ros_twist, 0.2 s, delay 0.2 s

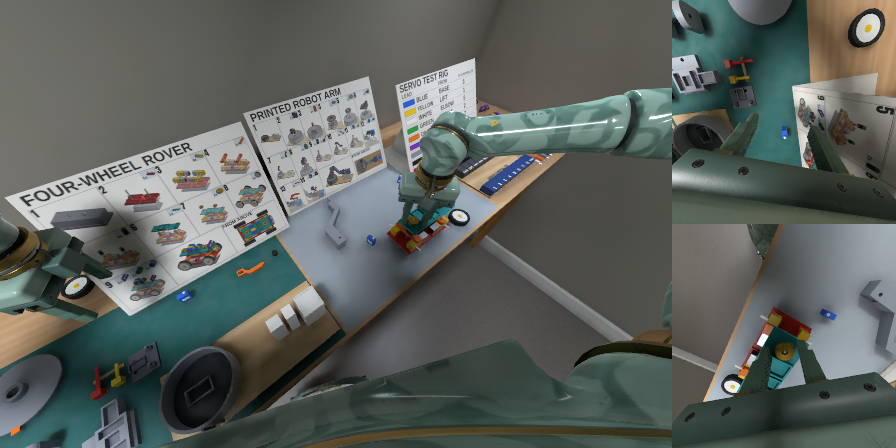R 426 -287 115, 0 0 -100, 40 92 0, 36. L 383 366 145, 0 0 -100, 100 4 0, 69. Base. Camera 133 -18 535, 60 -15 -78, -24 -97 0

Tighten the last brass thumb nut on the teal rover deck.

right_twist: {linear: {x: 0.000, y: 0.000, z: 0.002}, angular: {x: 0.01, y: 0.00, z: 0.97}}
right_gripper: {position: 0.016}
left_twist: {linear: {x: 0.000, y: 0.000, z: 0.000}, angular: {x: 0.00, y: 0.00, z: 0.00}}
left_gripper: {position: 0.069}
cmd_vel: {linear: {x: 0.000, y: 0.000}, angular: {z: 0.00}}
